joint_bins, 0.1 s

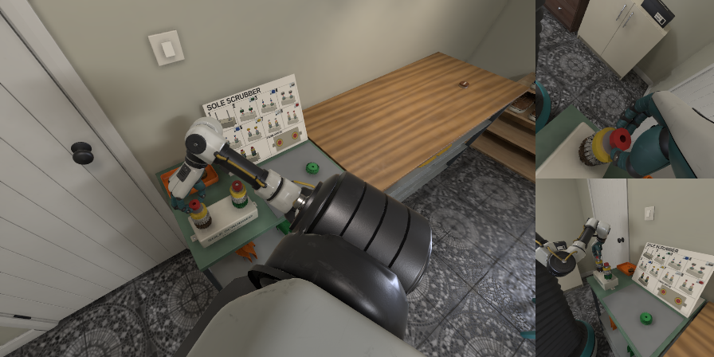R joints 11 30 115 68 -101 -50, 398 -239 186, 0 0 -100, 23 97 0, 25, tips 15 27 124, 24 67 125, 6 67 125, -10 43 56, -22 41 51. Torso joints 455. Base. Head -57 52. Camera 31 -68 750, 33 -51 -79, -84 -54 0

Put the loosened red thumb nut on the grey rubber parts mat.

130 135 128 135 130 130 28 128 128 128 128 128 128 128 128 128 128 128 128 128 128 128 128 128 128 128 128 128
